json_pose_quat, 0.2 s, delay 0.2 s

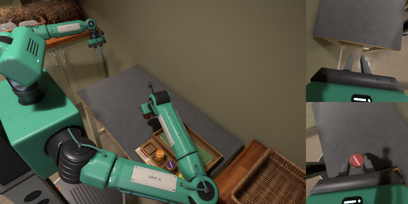R 474 -108 122, 11 52 -85, 98 -21 0, 41. L 558 479 128, -1 -44 -90, -100 2 0, 22. Base. Camera 40 -624 863, 48 52 -71, 76 -65 3
{"right": {"position": [0.474, -0.108, 0.122], "rotation": [0.174, -0.747, -0.605, -0.213], "gripper": 0.041}, "left": {"position": [0.558, 0.479, 0.128], "rotation": [0.160, 0.684, -0.695, 0.156], "gripper": 0.022}, "base": [0.000, 0.000, 0.000]}

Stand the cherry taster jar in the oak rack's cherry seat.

{"right": {"position": [0.417, -0.192, 0.122], "rotation": [0.189, -0.705, -0.655, -0.197], "gripper": 0.030}}
